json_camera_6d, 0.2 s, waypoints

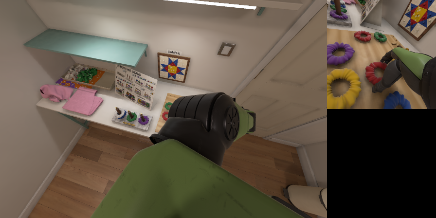R 235 107 924, -18 58 79, -52 -74 43, 81, tips 15 -2 125, 24 95 126, 6 94 126, -10 42 57. Base. Head -58 60. Camera 1640, 0 -50 -87
{"arm": {"position": [0.235, 0.107, 0.924], "rotation": [-0.837, 0.331, -0.435, -0.515, -0.744, 0.426], "gripper": 0.081, "thumb": [0.015, -0.002, 0.125], "index": [0.024, 0.095, 0.126], "middle": [0.006, 0.094, 0.126], "ring": [-0.010, 0.042, 0.057]}, "base": [0.000, 0.000, 0.000], "head": [-1.012, 1.049]}

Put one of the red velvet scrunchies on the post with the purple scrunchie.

{"arm": {"position": [0.235, 0.107, 0.924], "rotation": [-0.837, 0.332, -0.436, -0.517, -0.743, 0.426], "gripper": 0.066, "thumb": [0.015, 0.008, 0.126], "index": [0.023, 0.089, 0.127], "middle": [0.006, 0.091, 0.126], "ring": [-0.010, 0.043, 0.056]}, "base": [0.000, 0.000, 0.000], "head": [-1.012, 1.049]}
